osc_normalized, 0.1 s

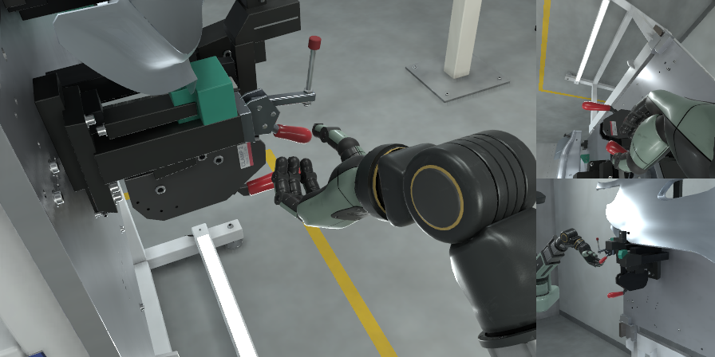R 532 -393 1316, 69 -72 0, 36 35 -86, 30, tips 15 25 124, 21 69 126, 5 69 125, -12 70 121. Camera 347 37 1701, 37 -65 -67, -90 -42 -9

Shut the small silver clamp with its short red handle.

[0.011, -0.016, -0.002, 0.000, 0.000, 0.000, 0.38, 0.000, 0.000, 0.000, 0.000, 0.000, 0.000, 0.000, 0.000, 0.000, 0.000, 0.000, 0.000]
